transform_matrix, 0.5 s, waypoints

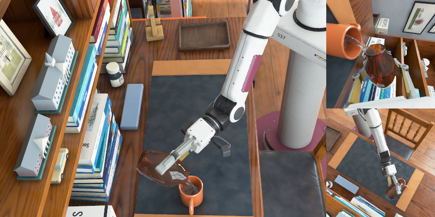R 871 119 134, 99 3 -12, 10 35 93, 81. Camera 1201 670 1143, -36 -54 -76, -75 65 -10
matrix: -0.073 0.097 0.993 0.871 0.936 0.349 0.035 0.119 -0.343 0.932 -0.116 0.134; gripper: 0.081

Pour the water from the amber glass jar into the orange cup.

matrix: -0.069 0.051 0.996 0.867 0.848 0.529 0.032 0.130 -0.525 0.847 -0.080 0.142; gripper: 0.071
